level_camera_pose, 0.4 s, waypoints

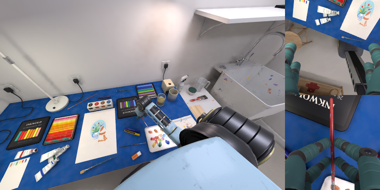R -19 653 370, -14 97 20, 83 0 56, 3, tips 19 -10 131, 19 9 131, -19 10 131, -19 -10 131. L -503 206 78, 0 100 0, 83 0 56, 112, tips 19 66 131, 19 -66 131, -19 -66 131, -19 66 131. Base. Head -34 49. Camera 730, 0 75 66, 100 0 0
R495663343486597520583500556003t500500500i500500500m500500500r500500500 L374552270500600500583500556112t500500500i500500500m500500500r500500500 B500500500 E500500

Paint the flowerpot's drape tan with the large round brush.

R497658345478592532582500557000t500503499i500494498m500495499r500505498
